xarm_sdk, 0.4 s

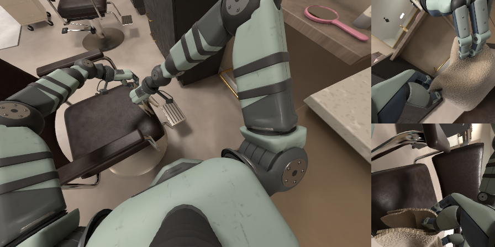R 504 16 158, 44 9 -89, -10 99 5, 3, tips 15 25 106, 22 40 105, 4 41 106, -11 40 103. L 619 17 146, 3 -20 -98, -10 97 -20, 2, tips 14 -35 103, 19 -51 106, 3 -49 105, -10 -44 102. Camera 110 -26 632, 39 -19 -90, -43 -90 0
right.set_servo_cartesian([504.1, 15.9, 158.1, 176.9, 26.4, -175.9])
right.set_gripper_position(31)
right.move_thumb(15.2, 24.9, 106.5)
right.move_index(21.7, 39.5, 104.6)
right.move_middle(4.2, 41.3, 106.0)
right.move_ring(-11.1, 40.0, 102.8)
left.set_servo_cartesian([619.4, 16.7, 146.3, -168.6, 0.3, -174.0])
left.set_gripper_position(25)
left.move_thumb(14.3, -34.8, 102.7)
left.move_index(19.1, -50.8, 105.9)
left.move_middle(3.0, -48.8, 105.3)
left.move_ring(-10.4, -43.5, 102.0)

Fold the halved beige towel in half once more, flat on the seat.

right.set_servo_cartesian([504.2, 3.4, 153.5, 176.9, 26.4, -175.8])
right.set_gripper_position(0)
right.move_thumb(14.5, 52.2, 97.1)
right.move_index(16.2, 30.2, 100.7)
right.move_middle(4.2, 34.8, 102.6)
right.move_ring(-10.6, 38.1, 101.9)
left.set_servo_cartesian([619.0, 4.4, 142.5, -167.8, 0.4, -174.0])
left.set_gripper_position(0)
left.move_thumb(15.2, -50.1, 95.5)
left.move_index(17.3, -36.3, 100.0)
left.move_middle(3.7, -43.0, 102.8)
